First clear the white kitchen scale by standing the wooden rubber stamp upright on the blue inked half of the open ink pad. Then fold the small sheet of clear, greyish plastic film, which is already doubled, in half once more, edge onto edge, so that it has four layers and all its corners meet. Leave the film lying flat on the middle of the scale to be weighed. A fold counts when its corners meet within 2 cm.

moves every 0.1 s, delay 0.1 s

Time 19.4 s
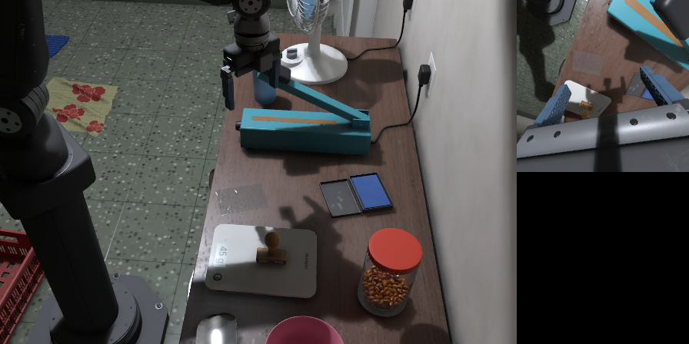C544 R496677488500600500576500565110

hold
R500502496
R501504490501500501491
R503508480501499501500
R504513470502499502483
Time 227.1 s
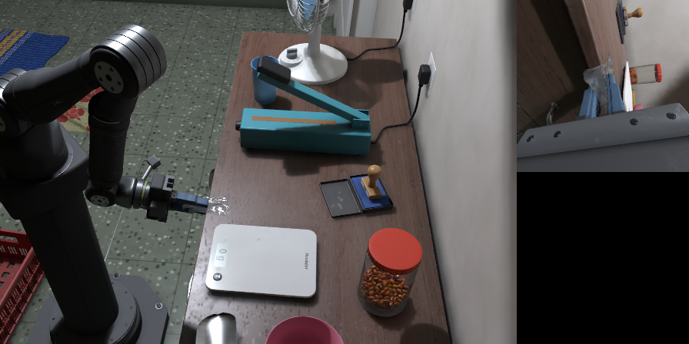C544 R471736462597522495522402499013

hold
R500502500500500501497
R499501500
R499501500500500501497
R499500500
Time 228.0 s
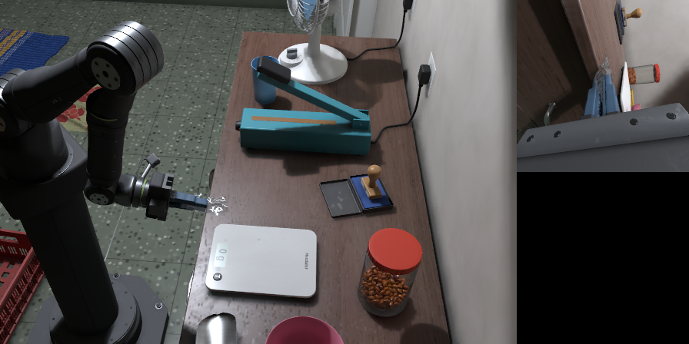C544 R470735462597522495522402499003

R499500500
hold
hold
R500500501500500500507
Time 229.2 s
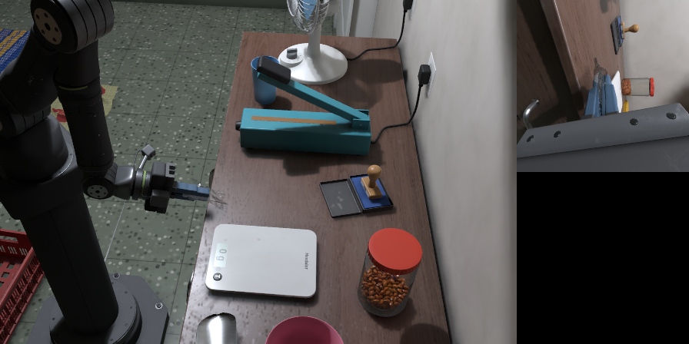C544 R472724460595529509529405509002

R512487487493479509500
R513487484492478509500
R514487482492479509500
R515488482492479510500
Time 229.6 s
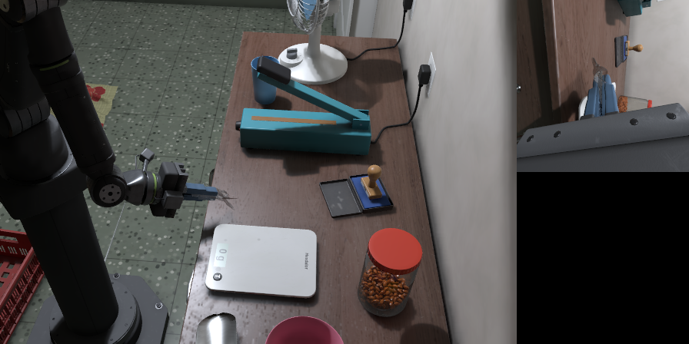C544 R477718455585542531534410527002

R516490481492478510500
R517492481492478509500
R518493479492478509500
R518495479492478510500
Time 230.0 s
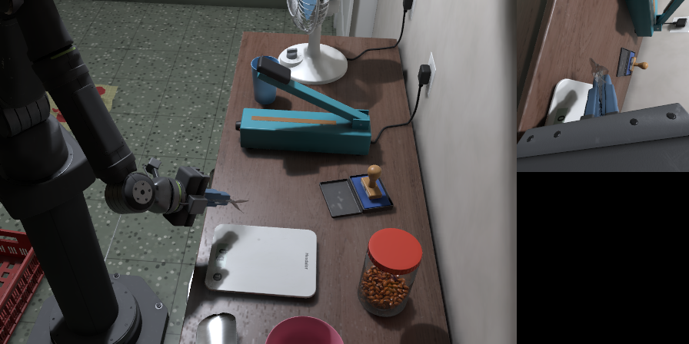C544 R484713447567556549534419548002

R519497477492478510500
R521500476492479510500
R522501475492479509500
R523501475492478509500
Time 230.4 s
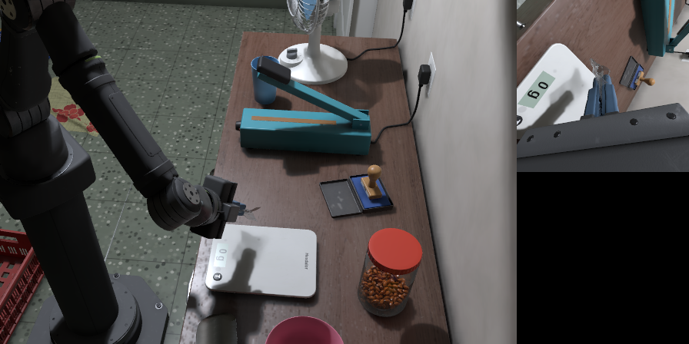C544 R492712438541570558527430566002

R521501476493480508500
R520501477493482508500
R516501481494485506500
R512500487496489505500
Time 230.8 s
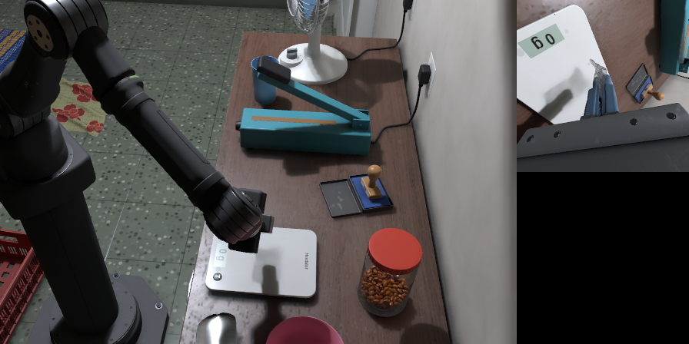C544 R501712428515580558514440579002

R506500493498494502500
R503500497499498501500
hold
hold
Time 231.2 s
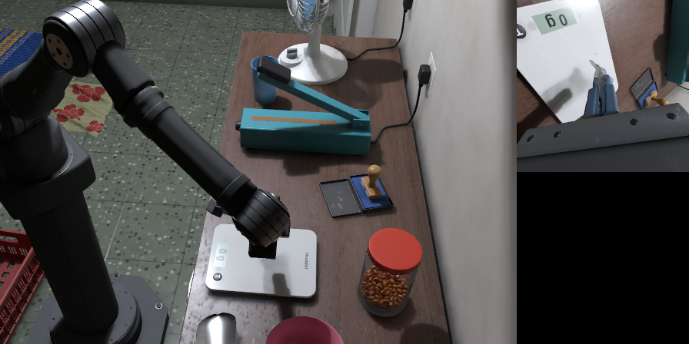C544 R504712424505583556508444582002

hold
R500506500501500500500
R500511498
R499515494502500499500
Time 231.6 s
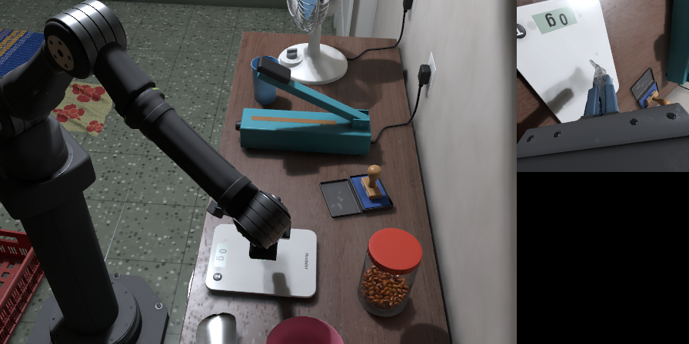C544 R504714424505582557508443582002

R499515490
R499515488500500500500
R499512489497500501500
R498513489492500501500
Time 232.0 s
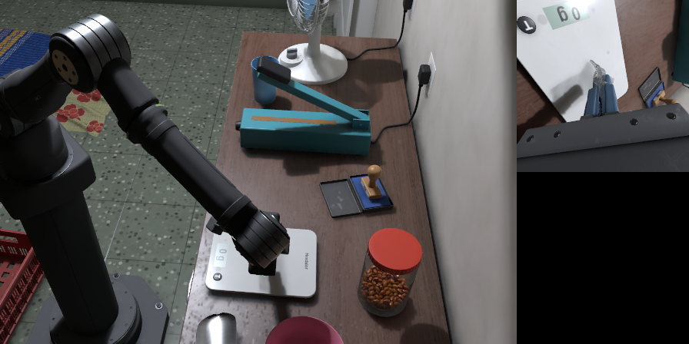C544 R504719420505582557508442581002

R499514491488500501500
R500512494485500501500
R500511496484500502500
R500508497485500502500
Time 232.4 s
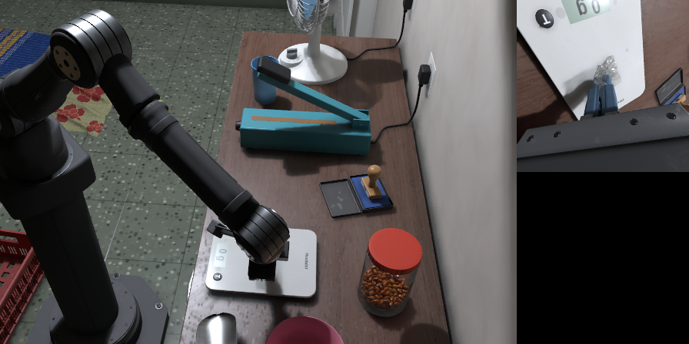C544 R504725417504590543508457590002

R500507498486500501500
R500505499490500501500
R500502499493500501500
R499502499
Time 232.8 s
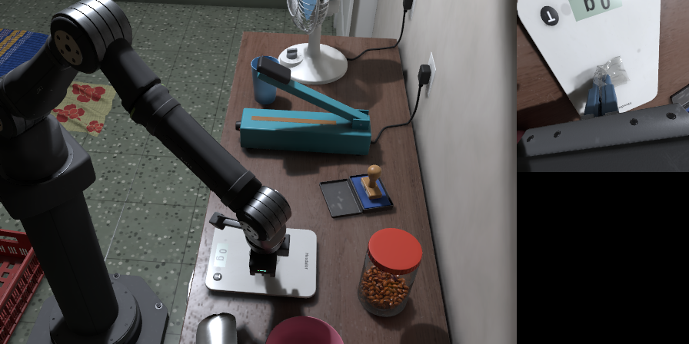C544 R504727416502596527509473596002

hold
hold
hold
R500500500498500500500
R500501500495500500500
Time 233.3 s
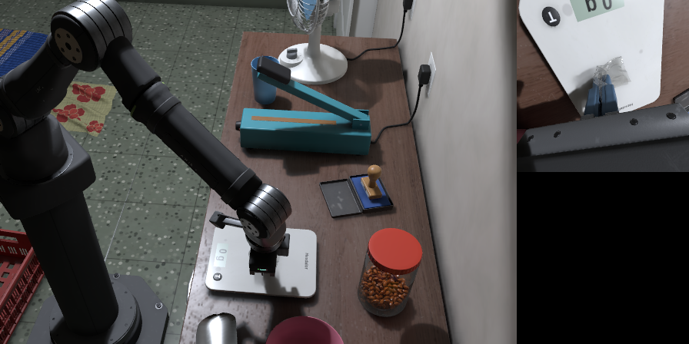C544 R504728416502597525509475596002

R500503501492500501500
R500504501489500501500
R501503500488500501500
R500503500488500501500
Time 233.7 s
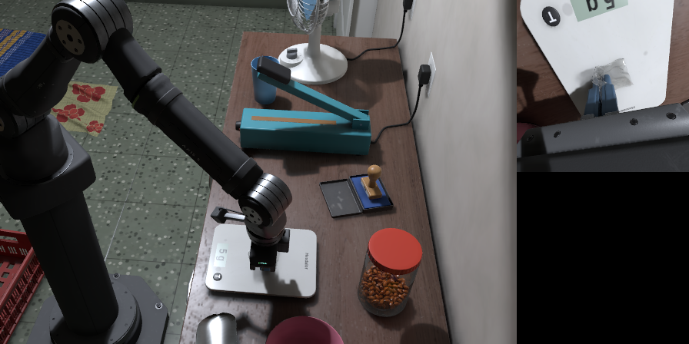C544 R504729416501599512509488599002

R500503499490500501500
R500502500493500501500
hold
hold
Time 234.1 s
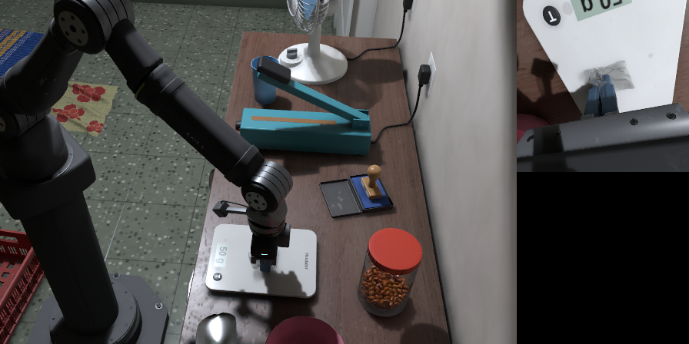C544 R504730416500600500509500600002

R500500500498500500500
R500500500495500501500
R500499501491500501500
R500499501488500501500
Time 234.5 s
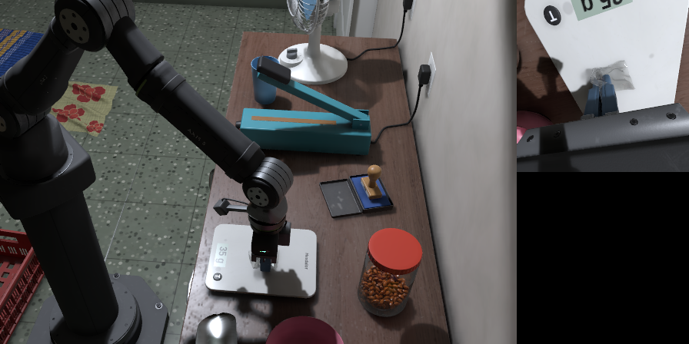C544 R504730416499600495509505599002

R500498500485500502500
R500498500483500502500
R500498500482500502500
R500498500482500502500
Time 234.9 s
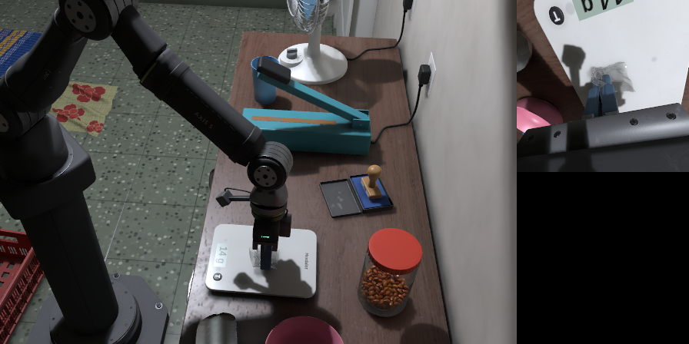C544 R504729416498597474509526596002

R500498500482500502500
R500498500482500502500
R500498500482500502500
R500499500482500502500
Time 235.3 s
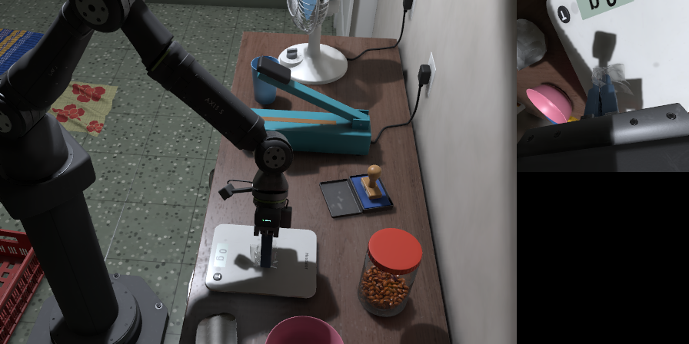C544 R504728416495587450508550586002

R500498500481500502500
R500499500482500502500
R500499500484500502500
R500499500486500501500
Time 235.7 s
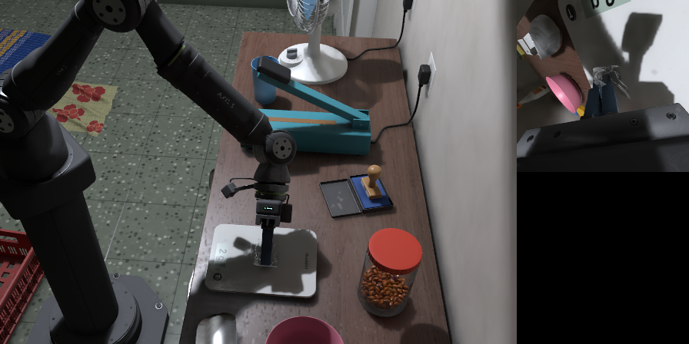C544 R504728416493571430507570571002

R500499500489500501500
R500499500493500501500
R500499500497500501500
hold
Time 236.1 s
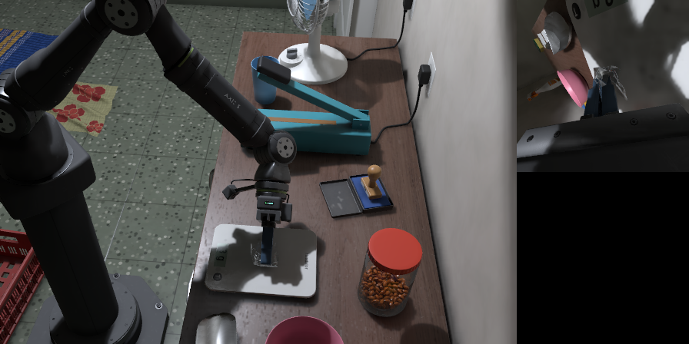C544 R504727416493561421506579561002

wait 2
R500499499500500500510
R500497498500500500517
R500496497
R499496497500500500525
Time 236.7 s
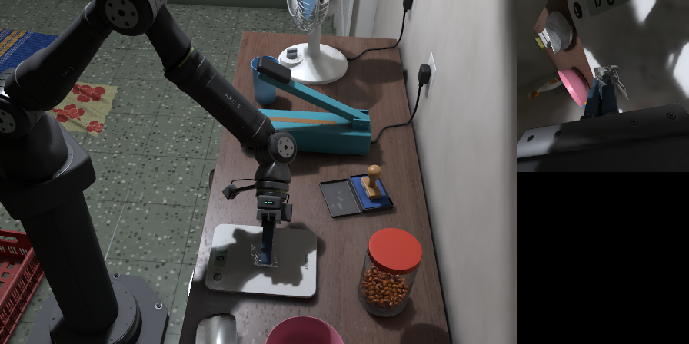C544 R504727416493561421505580560002

R499496497
R499498498500500500509
R500497497
R500499497500500500505
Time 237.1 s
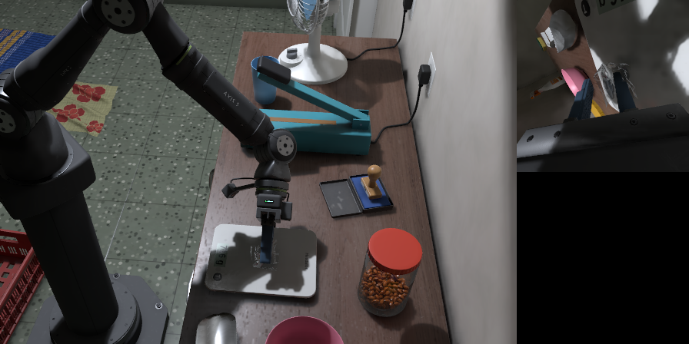C544 R503724414493560421505580560035

R500497497
R500498497
R500498498
hold
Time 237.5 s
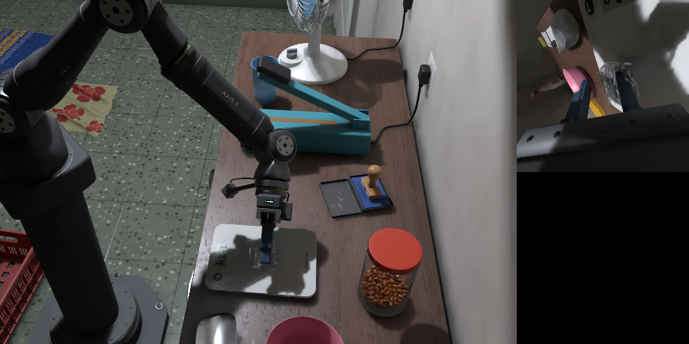C544 R504724413493560421505580560040

hold
hold
hold
R500499501
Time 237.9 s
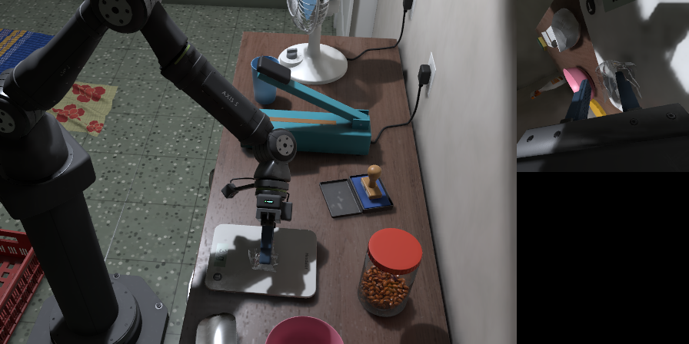C544 R504723413493560421505580560040

R500498506
R501496512501500500500
R502494517
R502492520501500500494
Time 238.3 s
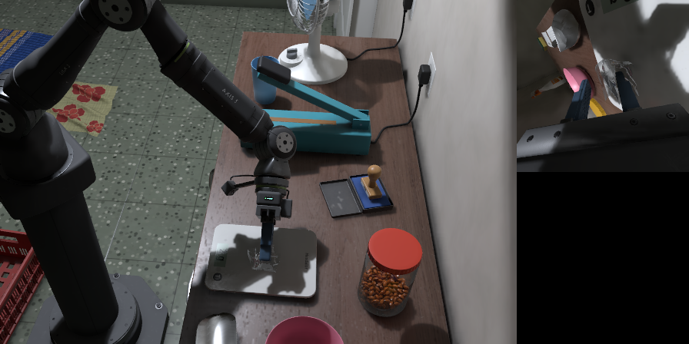C544 R504723415493561421505580560040

R502490522501500500500
R502489519502500500471
R499487507503500500500
R497486494504500499487
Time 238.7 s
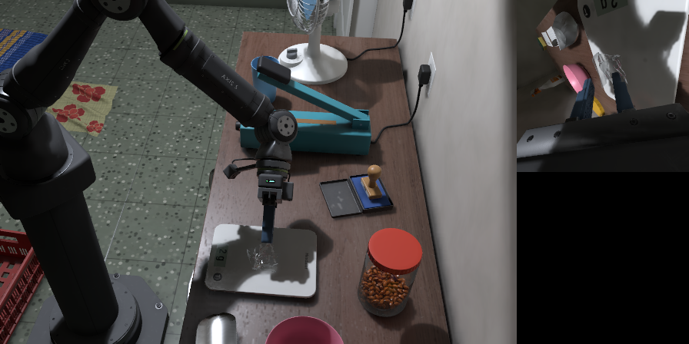C544 R504719424493562422505578562019

R497489486503500499500
R497494485502500500500
R498497490
R499499496501500500500
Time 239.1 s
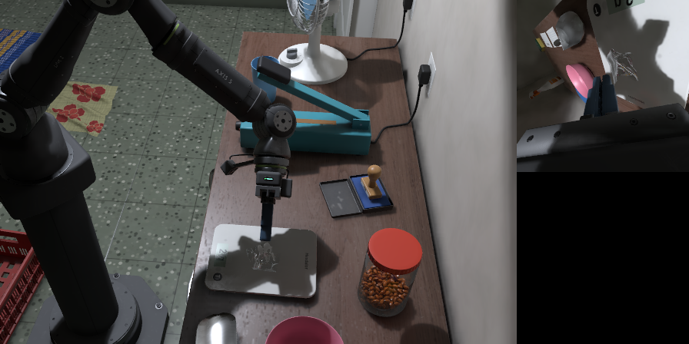C544 R503714420493565425506576565002

hold
hold
hold
hold
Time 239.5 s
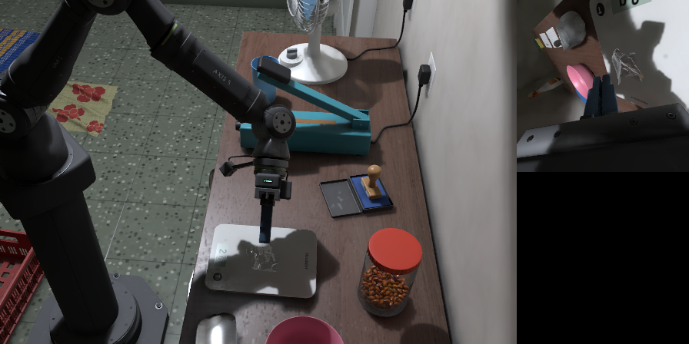C544 R503714419493566425506575566002

hold
hold
hold
R501503494
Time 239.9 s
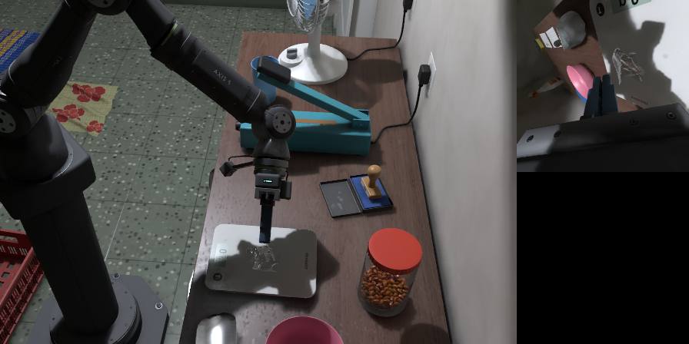C544 R503714419493566425506575566002

R502506488
R501510484
R501513486
R500516490
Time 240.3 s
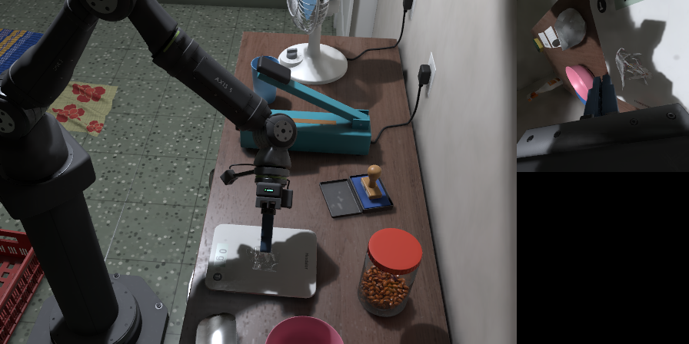C544 R503717414493566425506575566002

R500517496
R500516503
R501514508
R502512510
